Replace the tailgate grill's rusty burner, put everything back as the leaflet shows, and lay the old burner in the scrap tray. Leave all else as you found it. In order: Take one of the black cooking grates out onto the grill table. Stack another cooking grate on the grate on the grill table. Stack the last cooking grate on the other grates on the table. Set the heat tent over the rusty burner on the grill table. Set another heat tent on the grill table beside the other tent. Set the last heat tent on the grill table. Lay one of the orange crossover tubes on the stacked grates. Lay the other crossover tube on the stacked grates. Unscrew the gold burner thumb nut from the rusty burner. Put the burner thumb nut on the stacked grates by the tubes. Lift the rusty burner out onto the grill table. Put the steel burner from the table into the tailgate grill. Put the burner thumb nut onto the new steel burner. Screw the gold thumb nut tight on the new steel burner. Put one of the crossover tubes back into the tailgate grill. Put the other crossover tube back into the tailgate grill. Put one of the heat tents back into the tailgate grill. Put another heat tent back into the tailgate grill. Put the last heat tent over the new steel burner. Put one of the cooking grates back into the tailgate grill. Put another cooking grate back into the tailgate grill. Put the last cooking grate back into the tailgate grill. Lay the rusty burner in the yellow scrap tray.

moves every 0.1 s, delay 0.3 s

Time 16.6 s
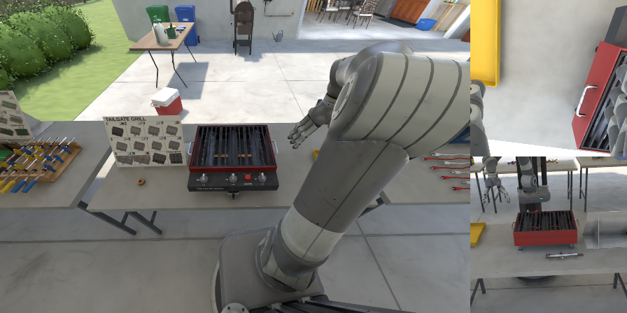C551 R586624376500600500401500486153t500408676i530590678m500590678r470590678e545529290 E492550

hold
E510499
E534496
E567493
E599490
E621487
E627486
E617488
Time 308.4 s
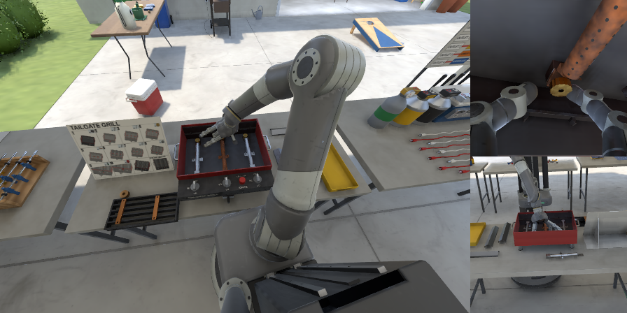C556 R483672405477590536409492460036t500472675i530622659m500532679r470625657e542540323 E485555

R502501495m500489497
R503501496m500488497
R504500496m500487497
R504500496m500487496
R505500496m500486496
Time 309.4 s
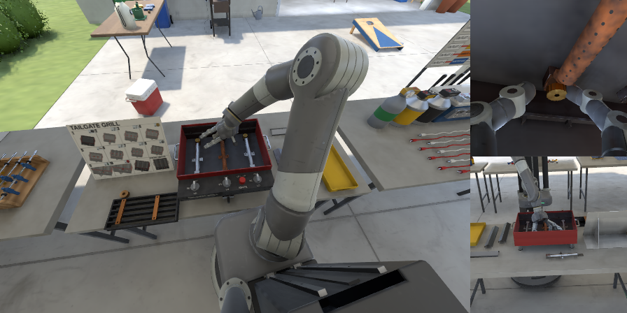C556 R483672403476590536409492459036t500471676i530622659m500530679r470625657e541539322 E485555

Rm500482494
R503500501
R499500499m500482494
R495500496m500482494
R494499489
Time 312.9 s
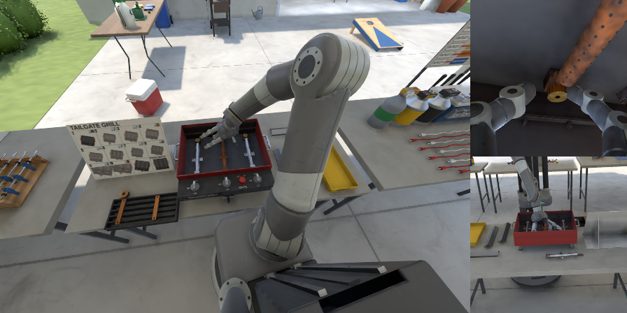C556 R482673402476590536409492459033t500472676i530622659m500527678r470625657e539539321 E485555

R488500500m500507502
R491501505m500510503
R493500506t500504500m500509503
R494500506t500506499
R494500505t500508499
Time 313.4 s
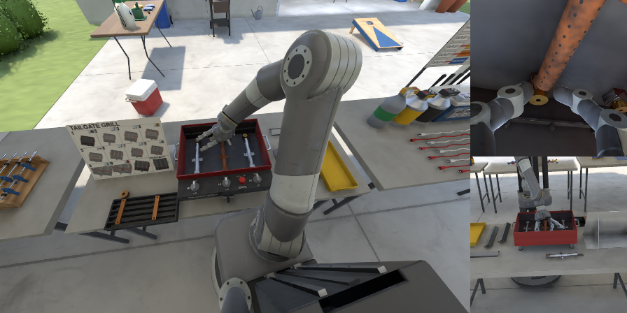C556 R478672398477591536408493460029t500467676i530622659m500519676r470625657e534537320 E485555

R493501505t500510498m500501500
R492500504t500511498
R492500503t500512498
R494500503t500513497
R501500503t500515497
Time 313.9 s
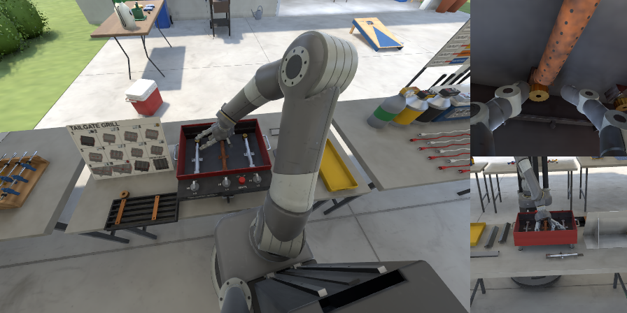C556 R477672400478591536408493461038t500465677i530622659m500526678r470625657e535538321 E485555

R507501504t500515496
R509501509t500514496
R509500513
R511500508t500502499
R513500500t500494502
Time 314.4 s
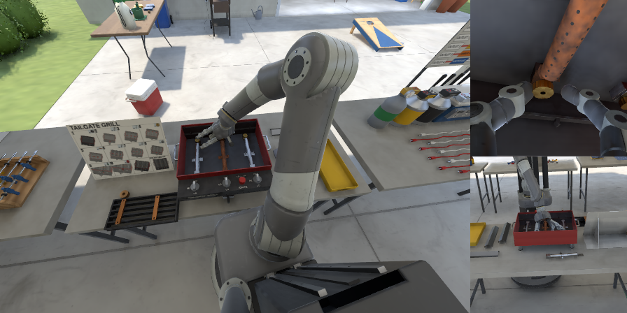C556 R479672403477590536409493460029t500474675i530623659m500526678r470625657e538540323 E485555

R508499495t500491503
R504500494t500492502
R504501495m500491498
R504501496m500490497
R504500496m500488497
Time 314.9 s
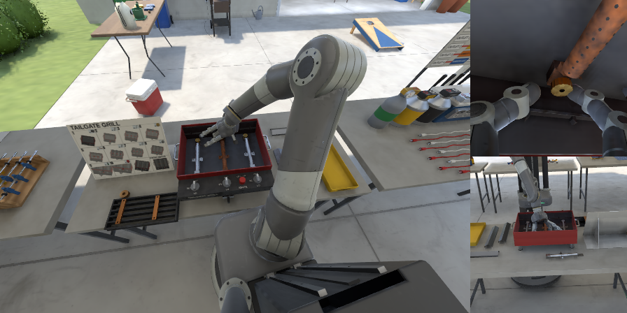C556 R483672405476590536409492459036t500475675i530623659m500533680r470625657e541540322 E485555

R504501496m500486496
R505501497m500485496
R505500499m500484496
R505500500m500483495
Rm500482495
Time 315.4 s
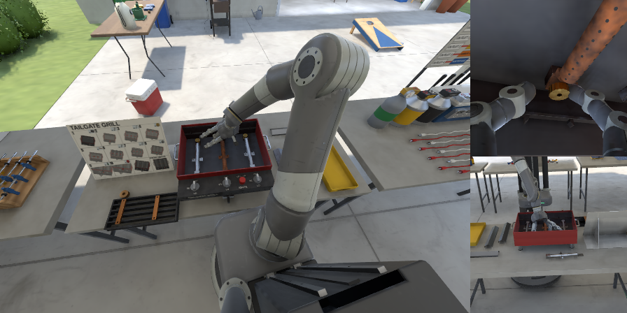C556 R484672403476590536409492459039t500471676i530623659m500533679r470625657e541539322 E485555

Rm500481495
Rm500480494
R504500501m500479494
R498499500m500478494
R492499497m500478494
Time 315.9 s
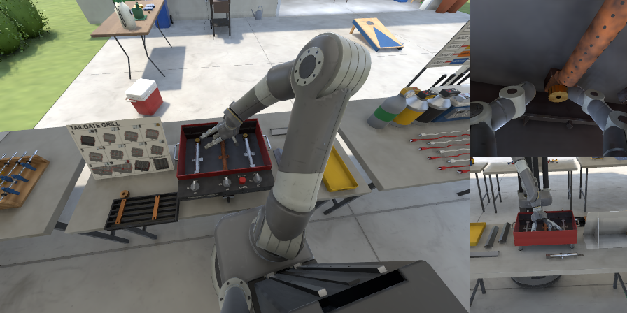C556 R484672402476590536409492459038t500471676i530623659m500532679r470625657e542539321 E485555

R491499491m500480494
R492499485
R491499490m500493497
R488500499m500500499
R491501504m500504501
